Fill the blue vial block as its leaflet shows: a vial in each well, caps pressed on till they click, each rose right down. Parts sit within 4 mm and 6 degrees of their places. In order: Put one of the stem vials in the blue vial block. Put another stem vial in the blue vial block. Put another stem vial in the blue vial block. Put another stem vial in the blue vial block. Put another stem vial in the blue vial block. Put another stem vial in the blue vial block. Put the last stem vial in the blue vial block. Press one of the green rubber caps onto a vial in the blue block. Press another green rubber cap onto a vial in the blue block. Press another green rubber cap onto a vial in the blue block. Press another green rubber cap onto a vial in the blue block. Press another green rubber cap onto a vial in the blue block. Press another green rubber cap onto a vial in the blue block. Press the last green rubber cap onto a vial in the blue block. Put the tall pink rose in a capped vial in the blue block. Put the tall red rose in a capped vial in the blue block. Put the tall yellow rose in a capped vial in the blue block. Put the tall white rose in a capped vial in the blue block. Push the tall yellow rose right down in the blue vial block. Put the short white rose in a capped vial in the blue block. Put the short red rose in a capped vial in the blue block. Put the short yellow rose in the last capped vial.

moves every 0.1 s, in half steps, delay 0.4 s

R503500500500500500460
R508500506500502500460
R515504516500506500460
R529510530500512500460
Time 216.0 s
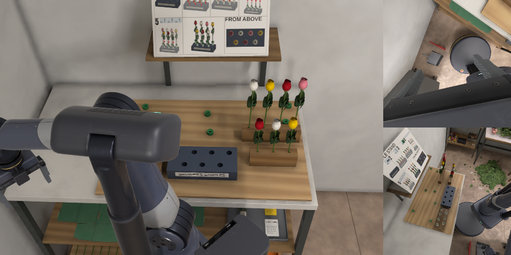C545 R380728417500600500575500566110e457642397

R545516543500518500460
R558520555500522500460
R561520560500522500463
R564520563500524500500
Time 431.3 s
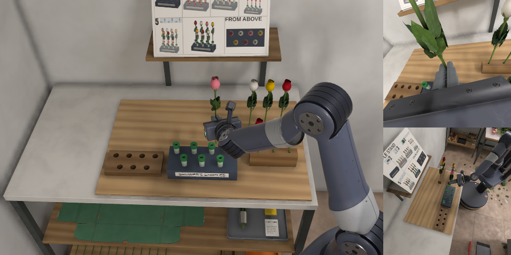C545 R509741497481544588598500521004e564652410

hold
hold
hold
hold
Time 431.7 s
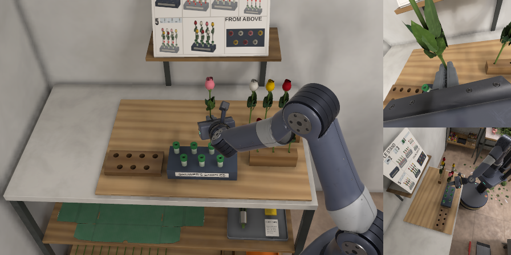C545 R506744500481544588598500521004e560655413

R504498499
hold
R503500500
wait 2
R503502500
R504506501
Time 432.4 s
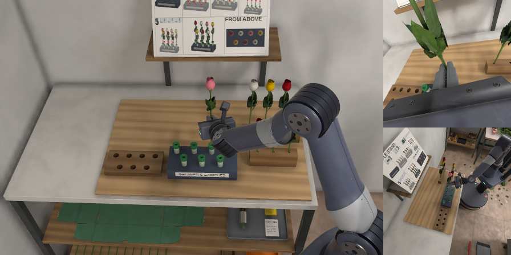C545 R507744500481544588598500521004e560655413

R504510501
R503510500
R501510499
R501510499
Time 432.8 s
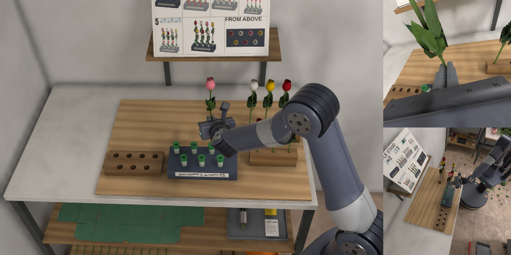C545 R507745500481544588598500521004e560655414

R501514499
R503514500
R503510500
hold
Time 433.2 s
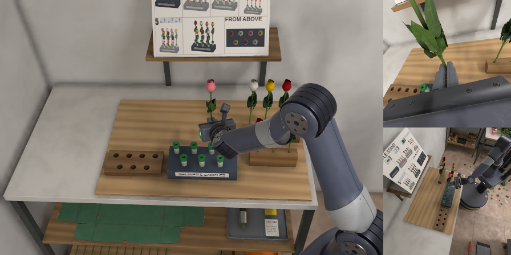C545 R507747501482544588598500520004e559656415

hold
hold
R501508499
R501518499
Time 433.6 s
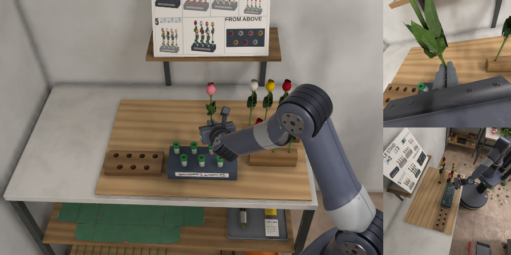C545 R507750501482544588598500521004e558657416

R501524499
R501528499
R500530500
R501528501
R503526500
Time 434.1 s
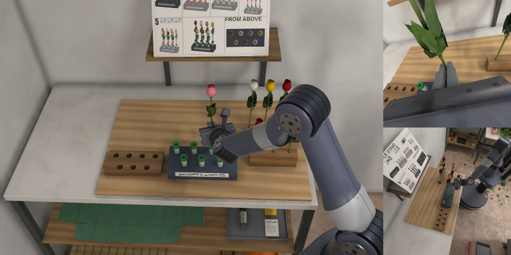C545 R507752501482544588598500520004e557658417

R501522499
R501516499
R501512499
hold
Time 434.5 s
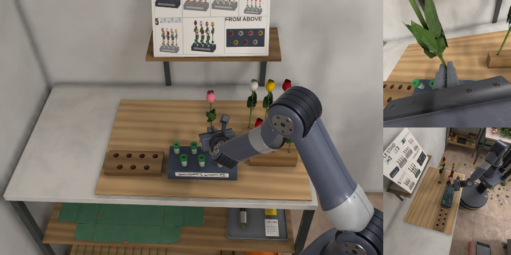C545 R507759501482544588598500521004e553662420

hold
hold
R503504500
R503510500
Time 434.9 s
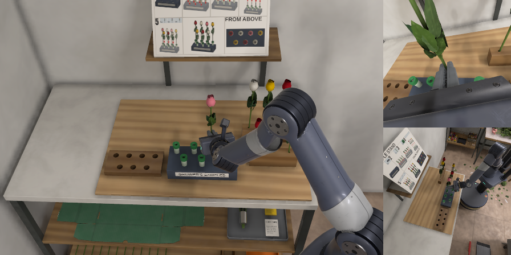C545 R507763501482544588598500520004e551665421

R503510500
R501508499
R501506499
hold
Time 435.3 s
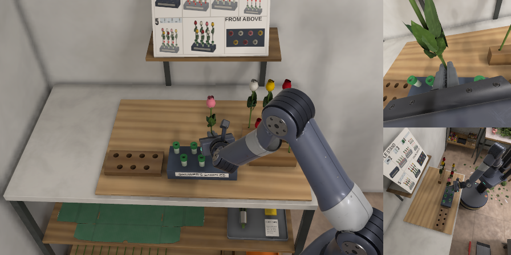C545 R507764501482544588598500521004e551665422

hold
hold
R503502500
R503506500
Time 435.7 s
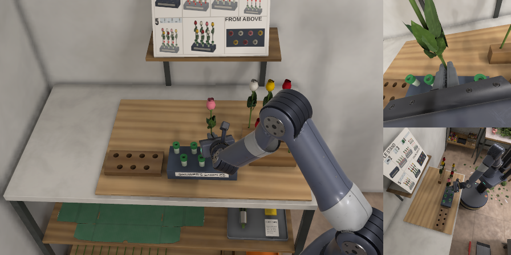C545 R507766501482544588598500520004e550666423

R503506500
hold
R503506500
hold
hold
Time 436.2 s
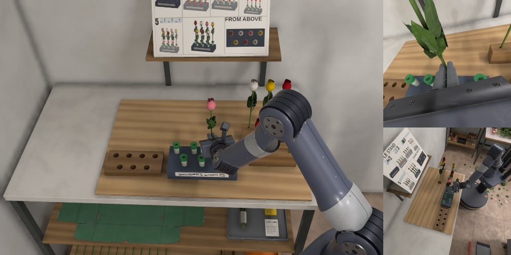C545 R507766501481544588598500520004e549667423

R503504500499502499524
hold
R503504500500500500500
R501498499
R503496492
R505496485
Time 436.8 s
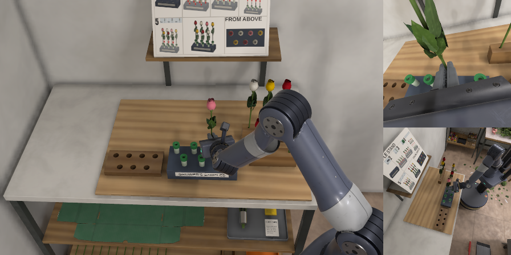C545 R507767501482544588598500520008e549667423

R508492473
R508488462
R509486458
R511486462
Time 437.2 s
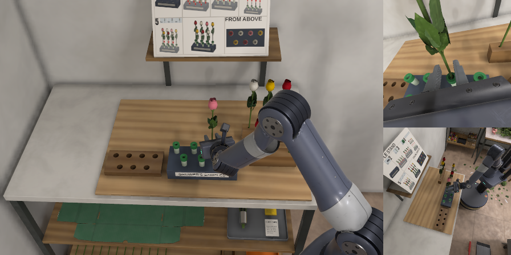C545 R507767500482544588598500520028e549667423

R508490470
R505494482
R503496492
R503498497
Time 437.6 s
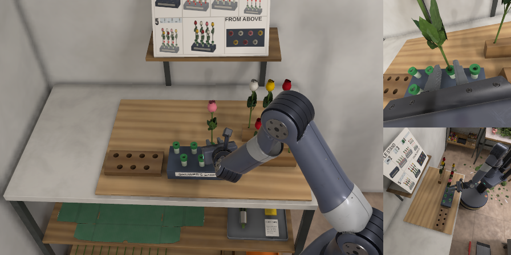C545 R509765492482544588598500520028e550664418

hold
hold
hold
hold
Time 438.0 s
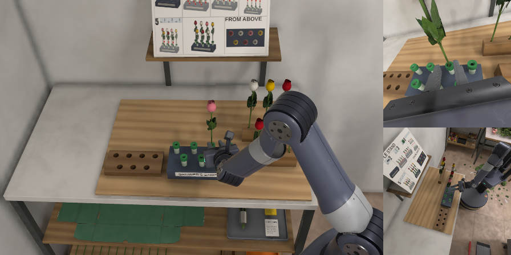C545 R510763488482544588598500520028e550662416

hold
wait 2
R511496492500498500500
R522492482500496500500
R537484467501492501500
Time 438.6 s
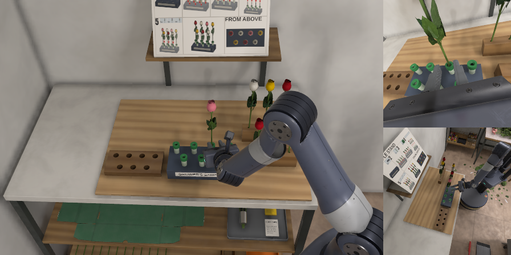C545 R510764488482544588598500520028e550662416

R552480456503490500500
R560478453503488500500
R563480459501486501500
R568484467501486501500
R575490477501486499500
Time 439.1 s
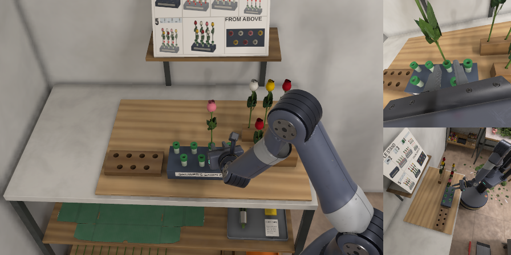C545 R514762485479544587597500523028e554659414

R577496490501486499500
R578500500500484500500
R579502501500482500500
R581500500500482500500
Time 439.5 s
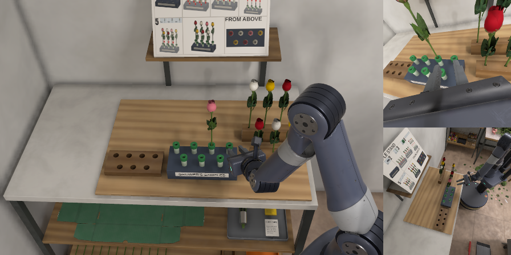C545 R528758476470542586594500533028e564652411

R579498499500484500500
R579498499500484500500
R579500499500482500500
R579500499500482500500
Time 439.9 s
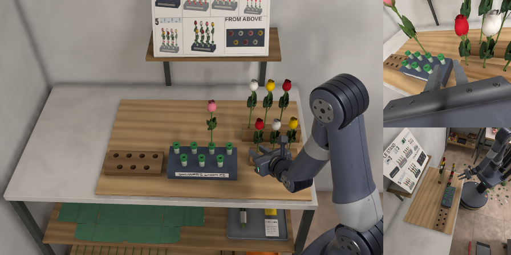C545 R545758475460542581590500544028e576650416

R579500499500482500500
R579500504500482500500
R573504515500480500500
R560506525500476500500
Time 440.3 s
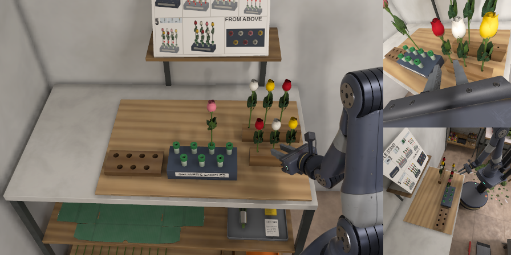C545 R563757475450542576583500555028e594649421

R547510540500472500500
R539512552500470500500
R536512557499470499500
R534510559499470499500
